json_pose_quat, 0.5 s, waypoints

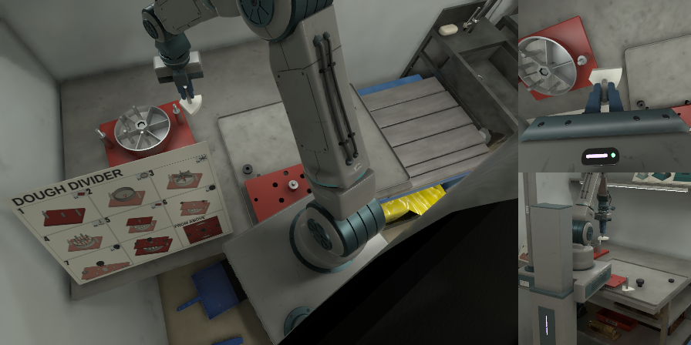R 573 108 189, 0 0 -100, -33 -95 0, 11. Base. Camera 14 224 809, 36 -24 -90, -51 -86 2
{"arm": {"position": [0.573, 0.108, 0.189], "rotation": [0.002, 0.986, -0.165, -0.001], "gripper": 0.011}, "base": [0.000, 0.000, 0.000]}

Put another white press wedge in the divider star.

{"arm": {"position": [0.602, 0.215, 0.172], "rotation": [0.000, 0.998, -0.066, -0.001], "gripper": 0.000}}
